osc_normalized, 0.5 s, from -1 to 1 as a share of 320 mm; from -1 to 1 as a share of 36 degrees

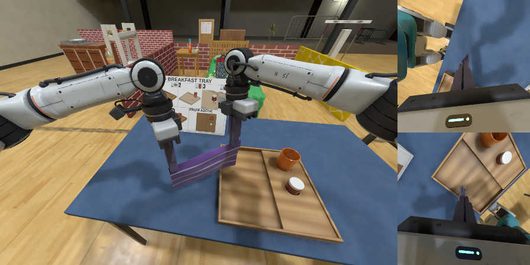R 493 -98 169, -18 -10 -98, -85 -48 20, 2. L 382 99 168, -17 -10 -98, 86 48 -20, 2. Base. Camera 154 5 513, 75 5 -66, 7 -100 0

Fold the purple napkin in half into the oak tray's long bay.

[0.097, -0.195, -0.014, -0.129, 0.143, 0.567, 1.00, -0.099, -0.364, -0.014, -0.119, 0.147, 0.581, 0.91, 0.000, 0.000, 0.000]
